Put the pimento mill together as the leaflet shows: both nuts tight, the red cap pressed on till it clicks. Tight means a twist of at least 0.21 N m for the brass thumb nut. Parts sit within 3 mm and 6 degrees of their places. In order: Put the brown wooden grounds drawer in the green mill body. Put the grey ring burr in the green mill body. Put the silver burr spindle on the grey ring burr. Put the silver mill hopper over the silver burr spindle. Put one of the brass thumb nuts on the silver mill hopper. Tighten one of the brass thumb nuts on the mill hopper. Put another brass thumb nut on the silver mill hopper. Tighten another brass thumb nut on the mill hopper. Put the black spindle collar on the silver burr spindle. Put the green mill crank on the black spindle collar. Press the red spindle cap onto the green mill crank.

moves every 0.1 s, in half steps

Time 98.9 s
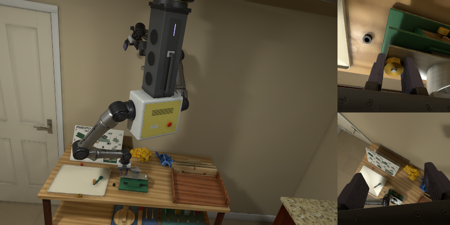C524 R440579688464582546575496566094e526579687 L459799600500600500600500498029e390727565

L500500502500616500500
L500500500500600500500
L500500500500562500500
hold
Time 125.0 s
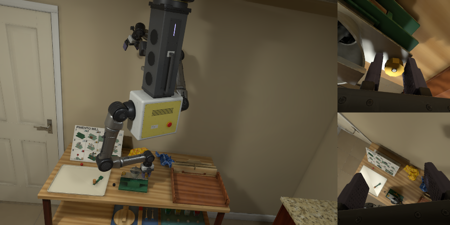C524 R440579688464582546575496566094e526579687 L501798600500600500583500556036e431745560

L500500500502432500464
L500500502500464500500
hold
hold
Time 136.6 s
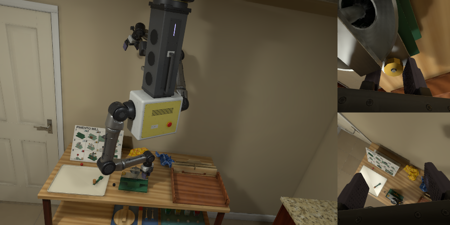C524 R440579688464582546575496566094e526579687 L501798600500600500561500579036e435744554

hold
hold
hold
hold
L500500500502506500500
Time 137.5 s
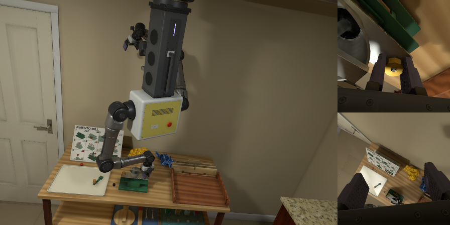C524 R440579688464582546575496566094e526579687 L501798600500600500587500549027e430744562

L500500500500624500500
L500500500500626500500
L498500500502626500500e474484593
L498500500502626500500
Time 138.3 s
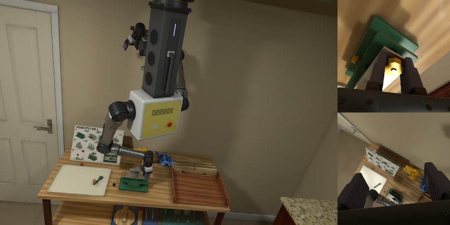C524 R440579688465582546575496566094e526579687 L502798600500600500536500407027e421737601

L496500499500536500509
hold
hold
hold
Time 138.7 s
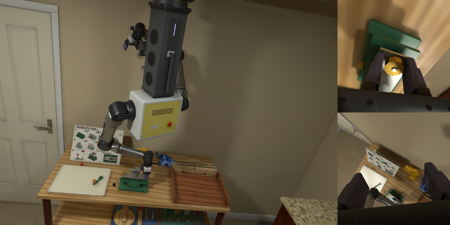C524 R440579688464582546575496566094e526579687 L501798600500600500521500402036e421735605

L502500500500500500500
L502500500500496500500
L502500500500470500500e498514467
L502500498500436500500
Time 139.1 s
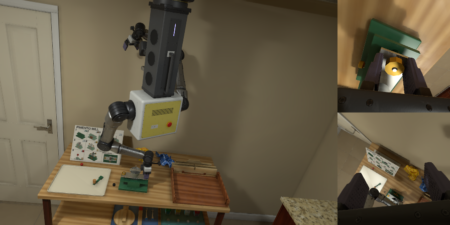C524 R440578688464582546575496566094e526579687 L501798601500600500528500404036e421736602

L500500498500404500500
L500500500502386500500
L500500500500378500500
L502500498500376500500
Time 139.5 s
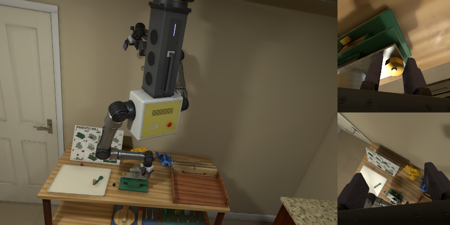C524 R440579688464582546575496566094e526579687 L501798600500600500587500450036e422741585

L500500502500374500500e528518395
L500500500502374500500
L500500500502374500500
L502500500502380500500
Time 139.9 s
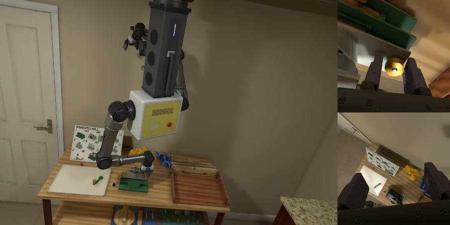C524 R440579688464582546575496566094e526579687 L501798600500600500593500537036e428744564

L500500500500404500500
L500500500500432500464
L500500502502464500500
hold
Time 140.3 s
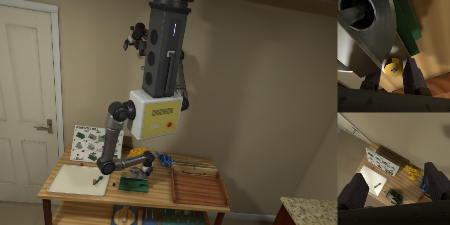C524 R440579688464582546575496566094e526579687 L501798600500600500562500579036e434744554

hold
hold
hold
L500500500500506500500
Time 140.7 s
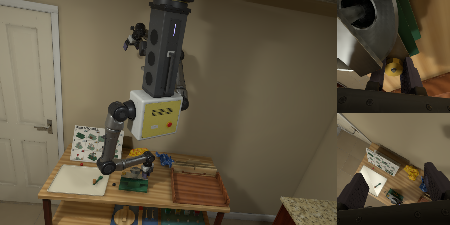C524 R440579688464582546575496566094e526579687 L501798600500600501561500579027e435744554

L500500500500532500500
L500500500500562500500
L500500500500594500500
L500500500500614502500
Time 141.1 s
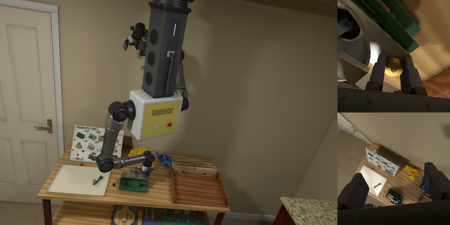C524 R440579688464582546575496566094e526579687 L501798600500600501587500549027e430744562

L500500500500624502500
L500500498500626502500e469490592
L498500498500624502500
L498500498500624502500
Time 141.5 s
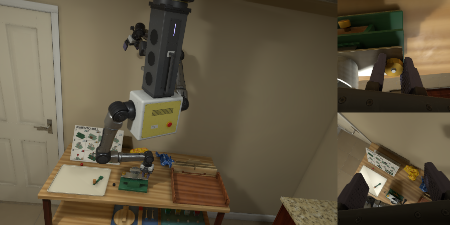C524 R440579688465582546575496566094e526579687 L502798600500600500593500463027e423742581

L498500498500626502500
L498500500500622502500
L496500499500598502500e502474576
L496500499500568502514
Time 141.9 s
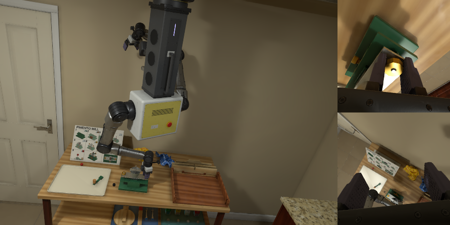C524 R440579688465582546575496566094e526579687 L502798600501600500536500407027e421737600

L496500499502536502509
hold
hold
L502500500500494500500
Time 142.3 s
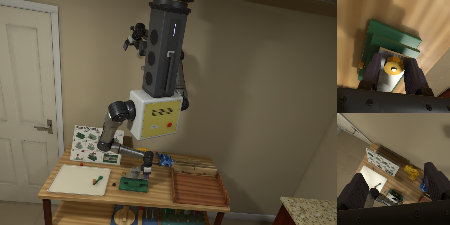C524 R440579688464582546575496566094e526579687 L501798600500600500521500402039e421735604

L502500500500468500500
L502500500500436500500
L500500500500406500500
L502500500500386498500
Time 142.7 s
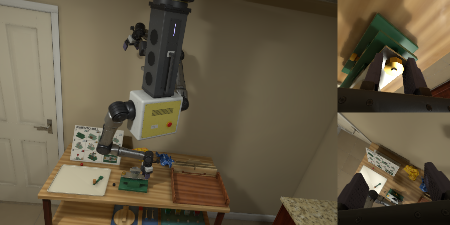C524 R440579688464582546575496566094e526579687 L501798600500600500557500418036e421739595

L500500500500376500500e510528394
L500500498500374500500
L500500498502374500500
L500500500502374500500
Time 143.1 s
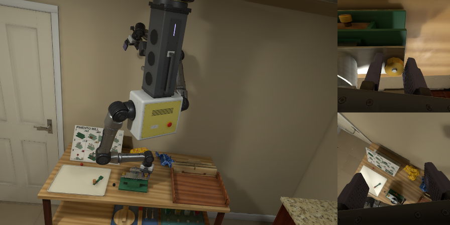C524 R440579688464582546575496566094e526579687 L501798600500600500600500493036e424743574

L502500500502376500500
L502500500500380500500
L502500500500402500500
L500500502502432500464
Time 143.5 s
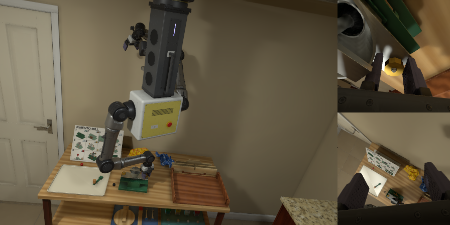C524 R440579688464582546575496566094e526579687 L501799600500600499573500569036e433745557

L500500502502466500500
L500500500500488500500
hold
hold
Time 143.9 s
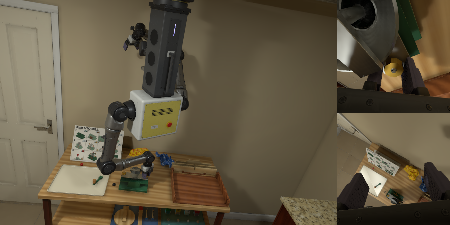C524 R440579688464582546575496566094e526579687 L501799600500600500561500579029e434744554

hold
hold
hold
L500498500500532500500
L500500500500568500500
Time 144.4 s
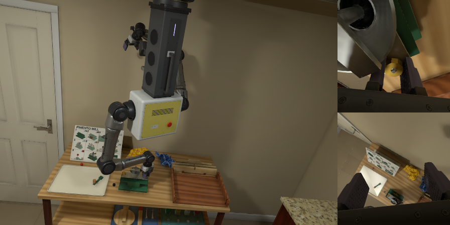C524 R440579688464582546575496566094e526579687 L501799600500600500567500574027e434745556

L500498500500600500500e464500562
L500498498500616500500
L500500498500624500500
L500500498500626500500
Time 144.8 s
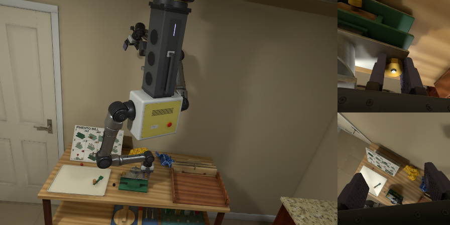C524 R440578688464582546575496566094e526579687 L501799600500600500600500506027e426744571

L498500498500626500500
L498500498500624500500
L498500502500602500500
L500500502500574500500
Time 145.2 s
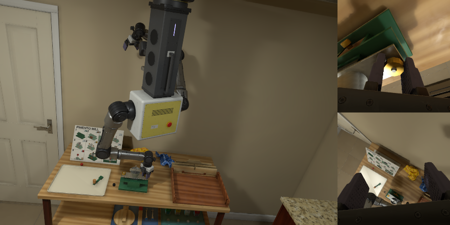C524 R440579688464582546575496566094e526579687 L501799600500600500572500431029e421740590

L498500500500540500500
L500498502500516500500
hold
hold
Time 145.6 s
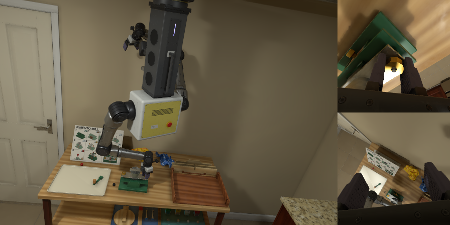C524 R440579688464582546575496566094e526579687 L501799600500600500558500419027e421739595

L502498502500532500500e502492521
L500500502500562500500
L500500500500554500500
hold
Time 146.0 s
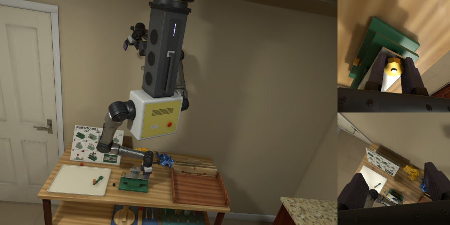C524 R440579688464582546575496566094e526578687 L501799600500600500534500406029e421736600

hold
hold
L500500500500504502514
L500500500500504502507
L500500500500502500500
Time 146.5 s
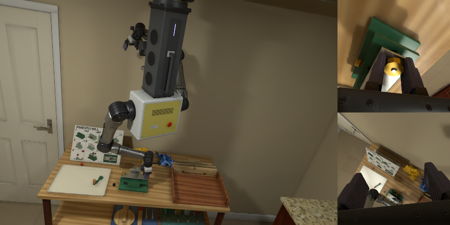C524 R440579688464582546575496566094e526579687 L501799600500600500532500405029e421736601

hold
hold
hold
hold
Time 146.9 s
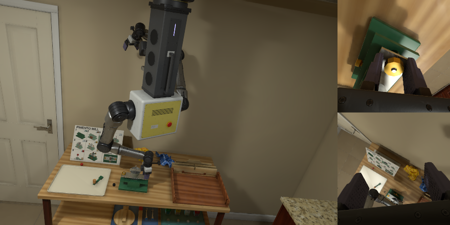C524 R440579688464582546575496566094e526579687 L501799600500600500531500405036e421736601

hold
L500486500
L500460500
L500432500
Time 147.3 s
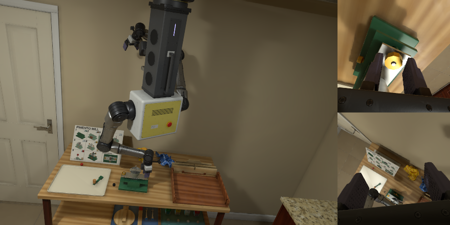C524 R440579688464582546575496566094e526579687 L501793600500600500531500405036e421736602

L500410500e493492515
L500404500e497492516
L500412500e502490523
L500430502e507484540
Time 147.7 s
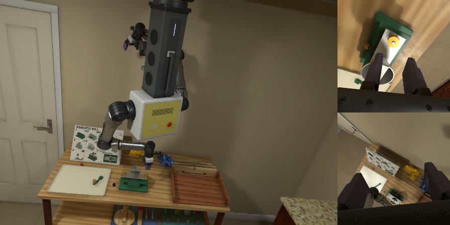C524 R440579688464582546575496566094e526579687 L501775600500600500531500405036e420734606

L500450502e508482542
L500472500
L500488498
hold
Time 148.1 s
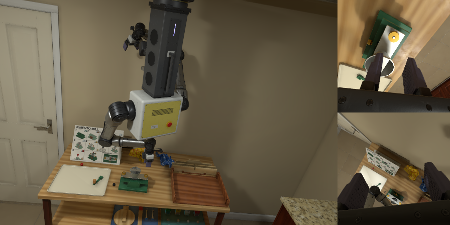C524 R440579688464582546575496566094e526579687 L501770600500600500531500405036e421731611

hold
hold
B502503500
B507512500
B515524500
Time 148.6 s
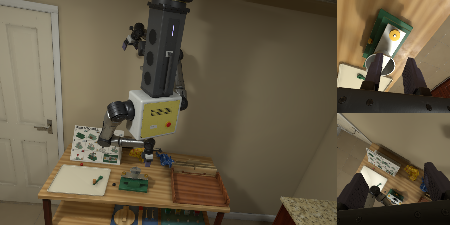C524 R437579688464582546575496566094e524579687 L498770600500600500531500405036e419732611

B522536500
B527546500
B531553500
B533555500
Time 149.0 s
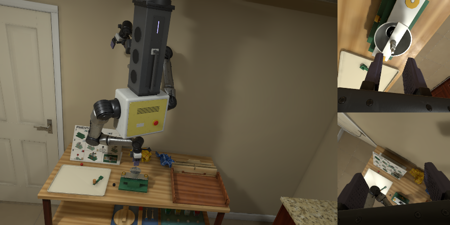C524 R414579687464582546575496566094e503579686 L475770599500600500531500405036e399732610

B531553500
B528547501
B523538501
B516527500
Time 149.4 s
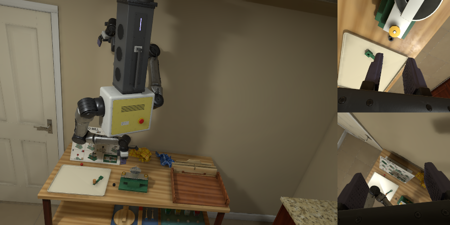C524 R392578686464582546575496566094e480579686 L454770598500600500531500405036e375731609

B508514500
hold
hold
hold
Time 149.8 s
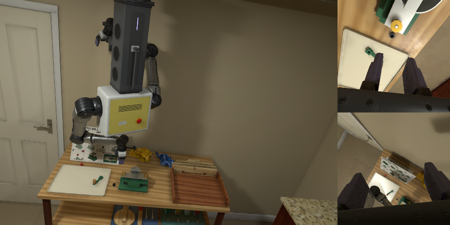C524 R390579686464582546575496566094e476579685 L452770598500600500531500405036e371731609

hold
hold
L493522495507492495508
L483546491516484491500
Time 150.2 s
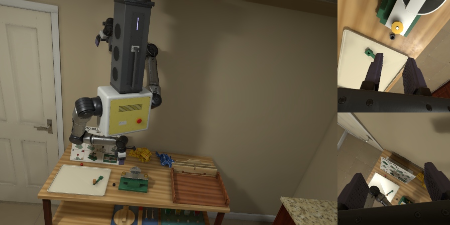C524 R390579686464582546575496566094e476579685 L451772598502600503535503406036e370732608

L476560485526474482500
L479562490533466474500
L479562490536462468500e444514406
L483562491537460466500e445518368
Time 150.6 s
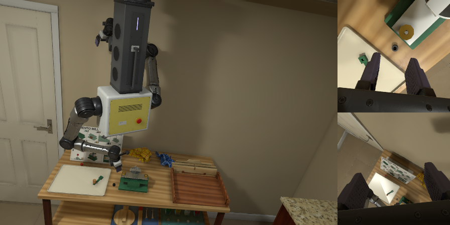C524 R390579686464582546575496566094e476579685 L447785596516595529558515420044e360734594

L483562491535462464500e453514341
L481562490534464462500e464504357
L481562492534466458500e476496390
L485560495533468455500
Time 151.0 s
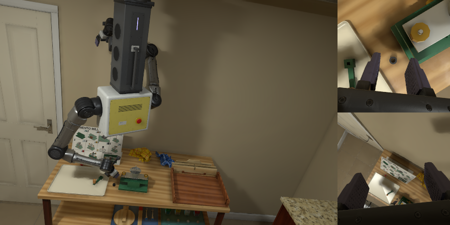C524 R390578686464582545575496566094e476579685 L443798594529578555580513441044e353736566

L489556494528472457500
L491552494523478462500
L494546497515488474500
L496536499507494487500
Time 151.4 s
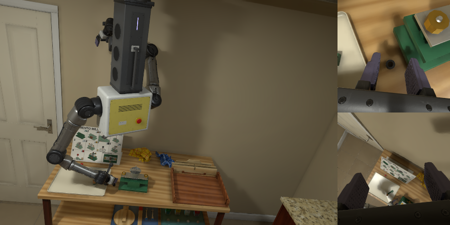C524 R390579686464582545575496566094e476579685 L442808593536562570588501453044e356736555

L498520502
hold
L500502500500500500500
hold
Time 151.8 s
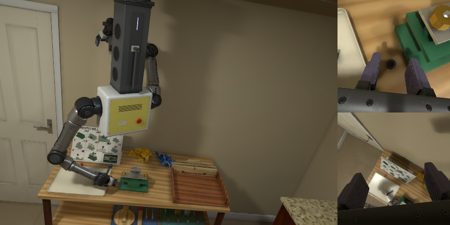C524 R390579686464582546575496566094e476579685 L442810593537561570589500454044e357737555

hold
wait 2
L508514514
L514530525
L515540529
